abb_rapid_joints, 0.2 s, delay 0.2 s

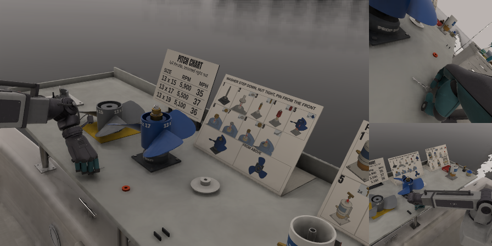R joints -5 71 65 -35 -86 117, 548 -68 815, 0 0 -100, -26 -97 0, 2, tips 18 32 103, 19 61 103, 7 36 86, -8 31 77, -18 32 69. Torso joints 694. Base. Camera -207 -883 1470, 79 48 -39, 53 -85 4
MoveAbsJ [-4.8,70.7,64.6,-34.8,-85.9,117.2], vmax, fine, tool0;
g_MoveTo 1.6;
Set_thumb [17.5,31.8,102.7];
Set_index [18.7,60.9,102.8];
Set_middle [6.6,35.9,85.7];
Set_ring [-8.4,31.1,77.4];
Set_little [-18.0,32.0,69.3];
Set_torso [693.9];
Set_base [0.0,0.0,0.0];

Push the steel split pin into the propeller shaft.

MoveAbsJ [-4.8,70.7,64.2,-34.8,-85.9,117.2], vmax, fine, tool0;
g_MoveTo 0.0;
Set_thumb [17.3,35.0,103.6];
Set_index [18.6,59.2,104.4];
Set_middle [6.5,36.8,86.7];
Set_ring [-8.5,31.3,78.5];
Set_little [-17.6,32.3,69.5];
